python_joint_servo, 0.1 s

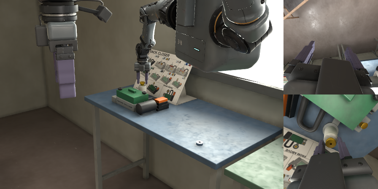R joints -39 88 -69 45 25 41 43, -22 -850 942, 0 0 -100, 89 -45 0, 40. L joints 139 35 -139 78 -84 41 118, 541 374 1353, 0 0 -100, 0 -100 0, 94. Torso joints 579. Base. Camera 587 1011 1550, -29 -90 -33, -95 31 1
right.servo_j([-0.689, 1.540, -1.201, 0.785, 0.430, 0.716, 0.747])
right.gripper.move(0.040)
left.servo_j([2.428, 0.608, -2.434, 1.365, -1.458, 0.710, 2.064])
left.gripper.move(0.094)
torso.move(0.579)
base.move(0.000, 0.000, 0.000)

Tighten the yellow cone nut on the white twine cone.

right.servo_j([-0.663, 1.540, -1.229, 0.785, 0.430, 0.716, 0.268])
